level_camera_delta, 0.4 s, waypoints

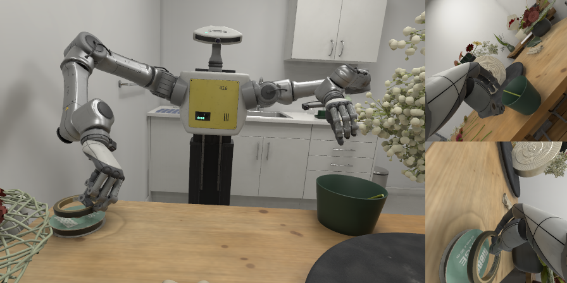R -250 292 555, -28 83 -47, 86 0 -51, 0, tips 18 40 122, 19 61 123, 7 48 68, -11 47 60. L 379 152 786, 9 84 -54, 27 50 82, 39, tips 14 -23 134, 25 -79 135, 6 -78 135, -11 -79 131. Camera 345, 1 23 97, 100 -5 0

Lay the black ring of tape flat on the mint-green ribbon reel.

R494504499500500500500t501512495i502490495m500500500r500500500 L500500500t500501500m500500500r500500500
